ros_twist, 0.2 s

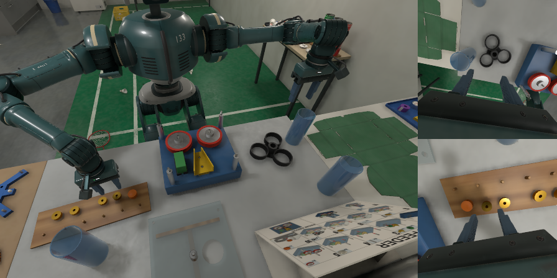R 435 -300 81, 0 1 -100, 8 -100 -1, 45. L 417 412 292, 0 0 -100, -7 -100 0, 60. Base. Camera 826 -76 693, -62 22 -76, 32 95 1

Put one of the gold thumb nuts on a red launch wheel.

right_twist: {linear: {x: 0.004, y: 0.004, z: -0.093}, angular: {x: 0.00, y: 0.02, z: 0.01}}
right_gripper: {position: 0.045}
left_twist: {linear: {x: 0.000, y: 0.000, z: 0.000}, angular: {x: 0.00, y: 0.00, z: 0.00}}
left_gripper: {position: 0.060}
cmd_vel: {linear: {x: 0.000, y: 0.000}, angular: {z: 0.00}}
